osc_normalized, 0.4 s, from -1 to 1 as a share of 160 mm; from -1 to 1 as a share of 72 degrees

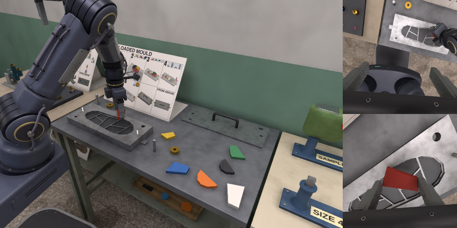R 415 -251 889, 0 0 -100, -63 -78 0, 65. L 369 -69 1234, 0 0 -100, 0 -100 0, 110. Base. Camera -255 -764 1391, 78 32 -53, 39 -92 1

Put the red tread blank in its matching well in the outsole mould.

[-0.120, 0.382, 0.002, -0.003, -0.004, 0.317, -0.01, -0.001, 0.003, 0.000, 0.000, 0.000, 0.000, -1.00, 0.000, 0.000, 0.000]
